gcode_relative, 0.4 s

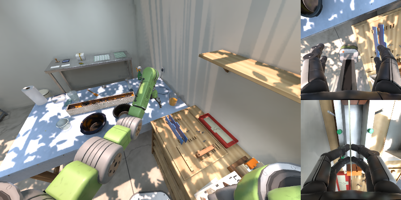R 132 -710 186, 0 0 -100, -35 94 0, 0, tips 19 -7 146, 18 6 146, -18 6 146, -18 -7 145. L 635 -38 293, 0 0 -100, 0 -100 0, 126, tips 18 74 147, 18 -74 147, -18 -74 147, -18 74 147. Base. Camera 116 -9 834, 73 -4 -68, -6 -100 0

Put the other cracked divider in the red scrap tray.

T1 G91 G1 X0.5 Y0.1 Z22.2
